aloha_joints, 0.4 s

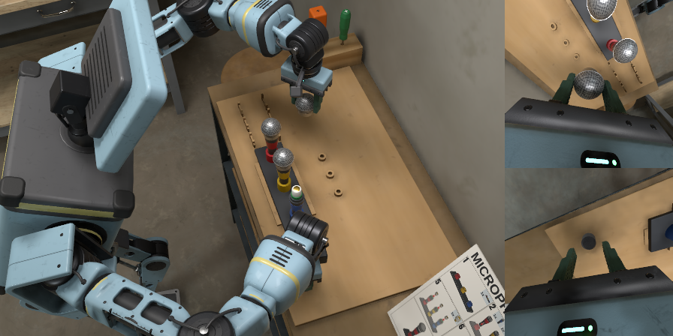R joints 130 41 -110 97 99 -79 50, 531 -229 75, 0 -1 -100, -5 100 -1, 49. L joints 135 22 -93 69 -76 100 -81, 593 146 236, 0 0 -100, -79 62 0, 50. Torso joints 406. Base. Camera 430 -739 1291, 1 56 -83, 99 -11 -6
[2.351, 0.385, -1.620, 1.203, -1.327, 1.740, -1.408, 0.45, 2.277, 0.721, -1.920, 1.696, 1.725, -1.374, 0.878, 0.44, 0.406, 0.000, 0.000, 0.000]

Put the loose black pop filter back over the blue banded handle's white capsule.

[2.351, 0.384, -1.620, 1.202, -1.327, 1.740, -1.408, 0.36, 2.269, 0.723, -1.923, 1.699, 1.715, -1.366, 0.882, 0.44, 0.406, 0.000, 0.000, 0.000]
